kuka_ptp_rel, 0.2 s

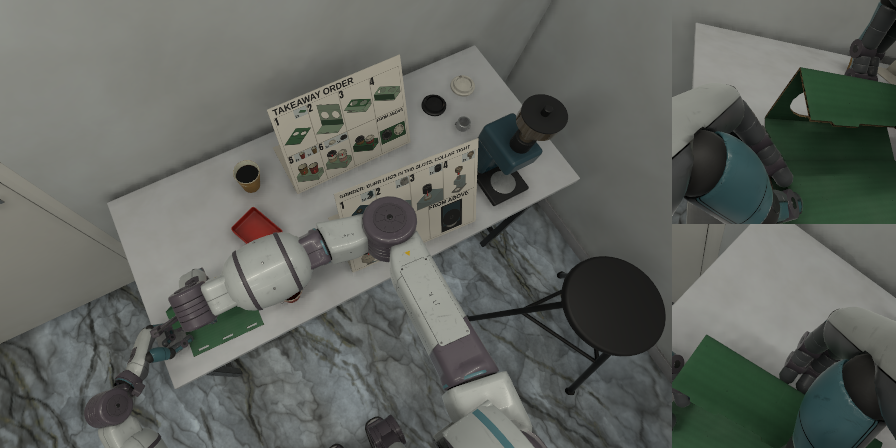R joints 108 15 -90 100 56 -90 91, 675 148 891, -23 2 -97, 97 -10 -23, 74, tips 21 11 154, 29 105 154, 6 106 154. L joints 31 30 5 105 74 -68 13, 653 252 800, -9 -75 -66, -99 11 1, 0, tips 24 -45 153, 24 -74 155, 9 -54 93. Torso joints 430. Base. Camera 335 -29 2030, 29 -19 -94, -52 -85 1

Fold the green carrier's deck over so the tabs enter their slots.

R: PTP_REL {A1 -0.49, A2 -0.05, A3 -0.64, A4 3.88, A5 -2.12, A6 -2.09, A7 3.99}
R: GRIP(72.1)
L: PTP_REL {A1 -0.02, A2 -0.01, A3 0.00, A4 -0.10, A5 0.03, A6 0.02, A7 -0.08}
L: GRIP(0.8)
